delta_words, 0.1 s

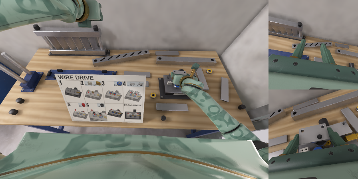R 278 529 408, 12 58 81, 99 -1 -14, 81. L -162 231 468, 2 57 82, 100 0 -3, 46. Base. Camera 660, 0 87 50, 100 0 0

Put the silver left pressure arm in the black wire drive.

R left 17 down 10 away 11 ccw 6 tipleft 1 close 10 L right 0 B500500500
